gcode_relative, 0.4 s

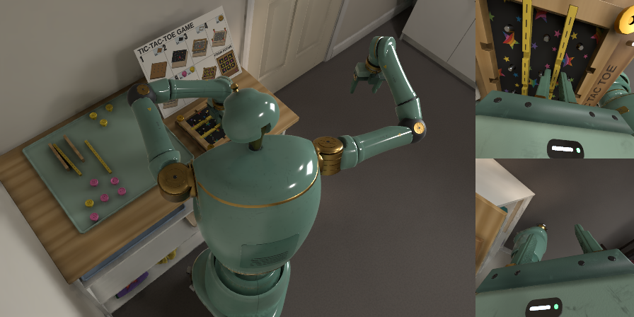R 405 -510 203, 0 0 -100, -17 -99 0, 75. L 467 25 46, 1 0 -100, -87 -49 -1, 17. Base. Camera -499 257 1386, 50 -17 -85, -23 -97 5

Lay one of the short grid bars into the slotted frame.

T2 G91 G1 X0.7 Y0.9 Z9.4
